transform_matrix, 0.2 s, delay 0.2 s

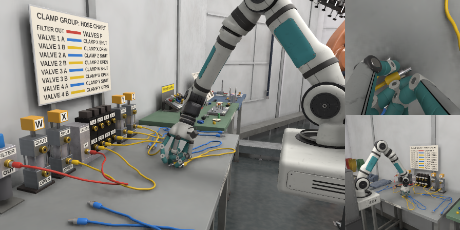R 528 -11 18, 18 41 -90, 97 -22 9, 28, tips 0 -20 146, -20 7 93, 16 21 146, -11 16 146, 12 4 124. Base. Camera 159 806 393, 40 -89 -22, -91 -41 1
matrix: 0.161 0.971 0.176 0.528 0.886 -0.221 0.408 -0.011 0.436 0.091 -0.896 0.018; gripper: 0.028; thumb: 0.000 -0.020 0.146; index: -0.020 0.007 0.093; middle: 0.016 0.021 0.146; ring: -0.011 0.016 0.146; little: 0.012 0.004 0.124
base: 0.000 0.000 0.000

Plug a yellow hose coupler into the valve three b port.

matrix: 0.161 0.971 0.176 0.527 0.886 -0.220 0.409 -0.010 0.436 0.090 -0.896 0.017; gripper: 0.018; thumb: 0.000 -0.014 0.146; index: -0.020 0.007 0.094; ring: -0.006 0.008 0.146; little: 0.013 0.004 0.124
